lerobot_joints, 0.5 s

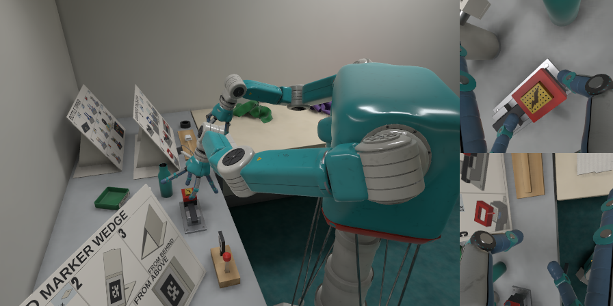R joints 42 45 -30 101 -136 92 62, 551 -300 169, 42 -3 -91, -84 37 -40, 44, tips 0 -29 123, 93 0 112, 0 29 123, -93 0 112. L joints 71 -3 -64 47 -141 86 3, 547 -21 81, 33 20 -92, 51 -86 0, 67, tips 0 40 123, 95 0 110, 0 -40 123, -95 0 110. Torso joints 504. Base. Camera 165 769 716, 25 -83 -50, -96 -28 -1
{"right_j1.pos": 42.0, "right_j2.pos": 45.2, "right_j3.pos": -30.0, "right_j4.pos": 100.5, "right_j5.pos": -135.9, "right_j6.pos": 91.8, "right_j7.pos": 62.0, "right_grip.pos": 35, "right_thumb_x.pos": 0.0, "right_thumb_y.pos": -28.9, "right_thumb_z.pos": 123.0, "right_index_x.pos": 92.6, "right_index_y.pos": 0.0, "right_index_z.pos": 111.7, "right_middle_x.pos": 0.0, "right_middle_y.pos": 28.8, "right_middle_z.pos": 123.2, "right_ring_x.pos": -92.6, "right_ring_y.pos": 0.0, "right_ring_z.pos": 111.7, "left_j1.pos": 71.3, "left_j2.pos": -3.4, "left_j3.pos": -63.7, "left_j4.pos": 47.1, "left_j5.pos": -140.5, "left_j6.pos": 85.8, "left_j7.pos": 3.3, "left_grip.pos": 53, "left_thumb_x.pos": 0.0, "left_thumb_y.pos": 40.0, "left_thumb_z.pos": 123.1, "left_index_x.pos": 95.0, "left_index_y.pos": 0.0, "left_index_z.pos": 109.7, "left_middle_x.pos": 0.0, "left_middle_y.pos": -40.2, "left_middle_z.pos": 123.3, "left_ring_x.pos": -94.9, "left_ring_y.pos": 0.0, "left_ring_z.pos": 109.8, "t1.pos": 503.9, "forward.pos": 0.0, "left.pos": 0.0, "turn_left.pos": 0.0}

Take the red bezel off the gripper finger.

{"right_j1.pos": 42.0, "right_j2.pos": 45.2, "right_j3.pos": -30.0, "right_j4.pos": 100.5, "right_j5.pos": -135.9, "right_j6.pos": 91.8, "right_j7.pos": 61.9, "right_grip.pos": 35, "right_thumb_x.pos": 0.0, "right_thumb_y.pos": -29.7, "right_thumb_z.pos": 123.4, "right_index_x.pos": 96.0, "right_index_y.pos": 0.0, "right_index_z.pos": 108.4, "right_middle_x.pos": 0.0, "right_middle_y.pos": 28.3, "right_middle_z.pos": 123.5, "right_ring_x.pos": -96.0, "right_ring_y.pos": 0.0, "right_ring_z.pos": 108.4, "left_j1.pos": 70.4, "left_j2.pos": -4.2, "left_j3.pos": -64.6, "left_j4.pos": 44.6, "left_j5.pos": -141.0, "left_j6.pos": 83.3, "left_j7.pos": 2.9, "left_grip.pos": 53, "left_thumb_x.pos": 0.0, "left_thumb_y.pos": 40.0, "left_thumb_z.pos": 123.1, "left_index_x.pos": 96.9, "left_index_y.pos": 0.0, "left_index_z.pos": 108.6, "left_middle_x.pos": 0.0, "left_middle_y.pos": -40.5, "left_middle_z.pos": 123.3, "left_ring_x.pos": -96.9, "left_ring_y.pos": 0.0, "left_ring_z.pos": 108.6, "t1.pos": 503.9, "forward.pos": 0.0, "left.pos": 0.0, "turn_left.pos": 0.0}
